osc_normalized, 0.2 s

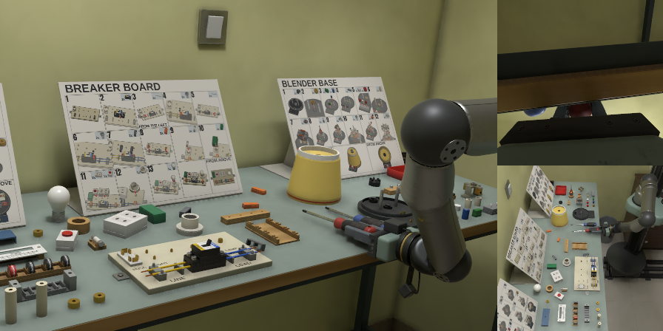R 423 -171 23, 72 -69 -6, 69 72 0, 31. Camera 601 1122 500, 5 -96 -27, -99 -7 9

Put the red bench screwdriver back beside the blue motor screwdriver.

[0.002, 0.002, -0.012, 0.000, 0.000, 0.000, 1.00]
